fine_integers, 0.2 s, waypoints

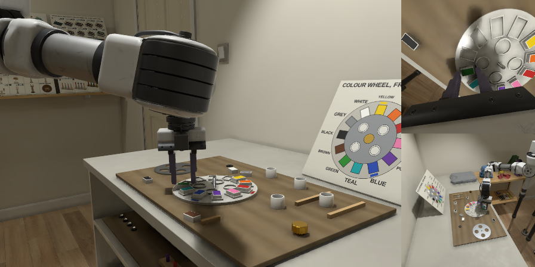R 600 43 46, 0 0 -100, 90 -44 0, 35. Base. Camera 285 -664 273, 45 88 -15, 89 -46 -3
59973,4308,4640,-26653,-16631,-27,3502,0,0,0

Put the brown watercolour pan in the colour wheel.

58772,1156,6181,-25394,-18485,-9,3502,-21,0,0
